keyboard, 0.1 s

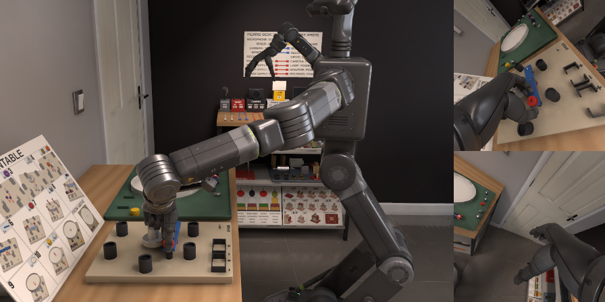R 150 170 1711, 0 100 0, -97 0 24, 96, tips 15 -12 123, 21 106 124, 4 106 125, -13 107 122, -28 104 102. L -132 455 806, 0 100 0, 17 0 -99, 36, tips 15 -21 124, 24 -72 125, 6 -73 125, -10 -40 64, -21 -39 58. Base. Camera 524, 0 28 96, 100 -1 0

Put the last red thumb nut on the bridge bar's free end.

L> r3 x1 ring 0 0 1 little 0 0 1
